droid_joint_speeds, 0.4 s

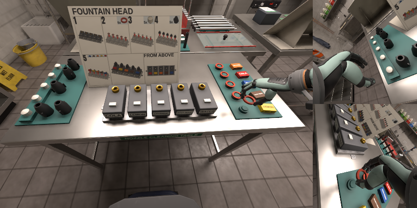R joints 82 115 -73 120 126 -46 -5, 472 -363 75, 0 0 -100, 81 59 0, 31, tips 13 19 104, 18 62 105, 3 63 105. L joints 104 125 -84 118 105 -68 56, 462 482 143, 0 0 -100, -96 -26 0, 42, tips 12 -12 104, 18 -67 105, 4 -67 105. Torso joints 131. Base. Head -3 37. Camera 224 -5 406, 59 -5 -80, -6 -100 2

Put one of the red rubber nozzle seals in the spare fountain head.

[0.17, -0.47, 0.37, 0.23, -0.57, -0.41, 1.27, 0.78, -0.004, -0.039, 0.013, 0.000, 0.027, 0.007, 0.000, 0.014, 0.005, 0.00, 0.00, 0.00, 0.00, 0.00, 0.00, 0.00, 0.48, 0.000, 0.000, 0.000, 0.000, 0.000, 0.000, 0.000, 0.000, 0.000, 0.000, 0.000, 0.000, 0.000, 0.00, 0.00]
